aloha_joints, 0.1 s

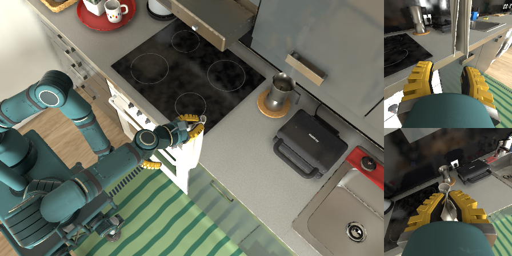R joints -43 -12 -51 116 69 -14 94, 552 -397 1269, 92 -19 -35, -25 -96 -14, 0. L joints -44 63 6 115 15 -67 146, 462 -288 968, 76 -62 -19, -65 -74 -19, 52. Torso joints 98. Camera 170 -710 2226, 34 30 -89, 71 -71 3
[-0.763, 1.104, 0.108, 2.013, 0.258, -1.167, 2.546, 0.59, -0.750, -0.204, -0.885, 2.026, 1.197, -0.240, 1.648, 0.00, 0.098]

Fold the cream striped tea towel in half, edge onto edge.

[-0.718, 1.110, 0.126, 2.026, 0.160, -1.185, 2.617, 0.58, -0.741, -0.192, -0.806, 2.039, 1.229, -0.304, 1.573, 0.00, 0.098]
